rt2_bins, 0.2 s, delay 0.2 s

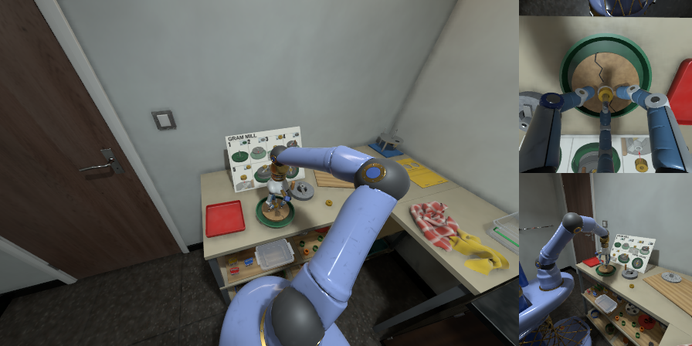R 447 -188 83, 0 0 -100, 64 77 0, 38, tips 0 -27 147, 23 13 146, -24 13 146. Base. Camera 16 113 683, 69 -35 -64, -45 -89 0

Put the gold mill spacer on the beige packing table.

0 128 128 124 128 128 128 188 128 128 128 128 128 128 128 128 128 128 128 128
